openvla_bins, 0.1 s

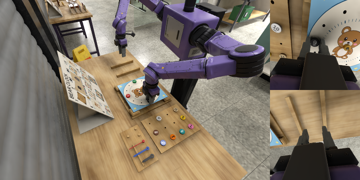R -94 -271 963, 1 69 73, -47 -64 61, 40. L 87 58 763, 1 69 73, -47 -63 61, 26. Base. Camera 646, -2 -69 -73

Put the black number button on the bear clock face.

128 128 128 128 128 128 109 128 128 128 128 128 128 101 128 128 128
